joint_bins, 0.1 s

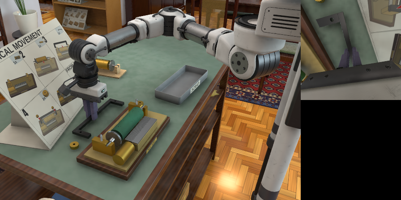R joints 33 93 -92 108 -88 87 -16, 688 172 862, 0 0 -100, 100 2 0, 11. Torso joints 605. Base. Camera 172 767 1391, 38 -76 -52, -89 -45 0

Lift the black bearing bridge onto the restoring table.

128 127 127 128 127 127 128 0 128 128 128 128
